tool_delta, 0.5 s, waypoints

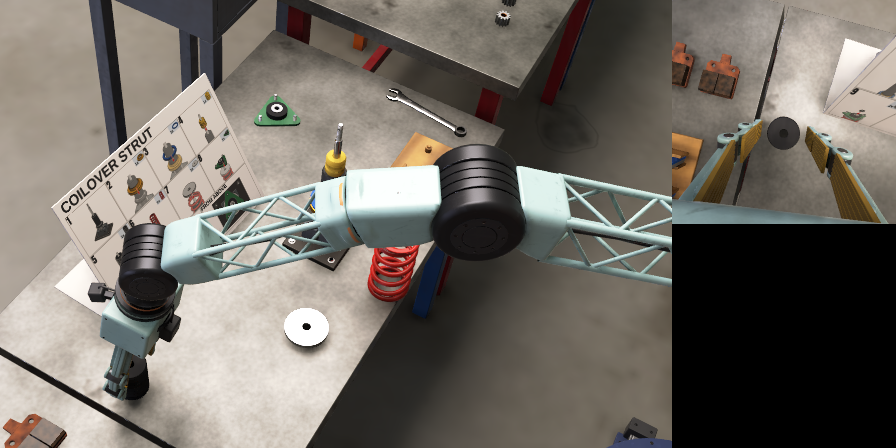R -222 1451 848, -16 98 7, 38 0 93, 86. Camera 1520, 7 77 63, 100 -9 0

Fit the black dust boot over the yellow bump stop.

R500500499500500500456
